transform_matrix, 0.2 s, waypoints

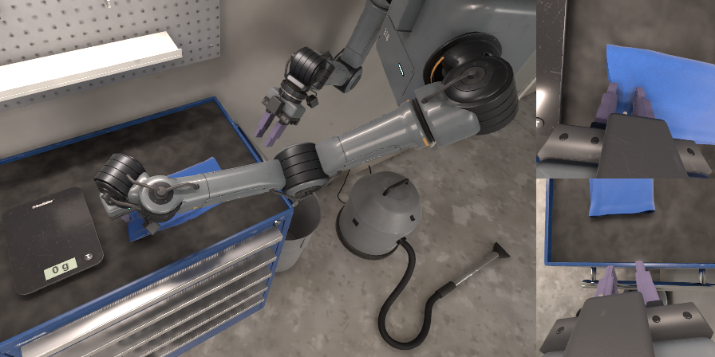R 371 70 1040, 43 33 -84, 61 -79 0, 30. L 680 262 980, 13 -23 -96, -87 -50 0, 26. Camera 458 693 1718, -11 -58 -80, -99 5 10
right matrix: 0.665 0.613 0.428 0.371 0.514 -0.790 0.333 0.070 0.542 -0.001 -0.840 1.040; gripper: 0.030
left matrix: 0.482 -0.866 0.134 0.680 -0.836 -0.500 -0.227 0.262 0.264 -0.003 -0.965 0.980; gripper: 0.026

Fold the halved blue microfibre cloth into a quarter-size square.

right matrix: 0.665 0.612 0.427 0.370 0.514 -0.790 0.333 0.070 0.541 -0.002 -0.841 1.040
left matrix: 0.481 -0.866 0.132 0.675 -0.836 -0.499 -0.227 0.259 0.263 -0.001 -0.965 0.976; gripper: 0.016
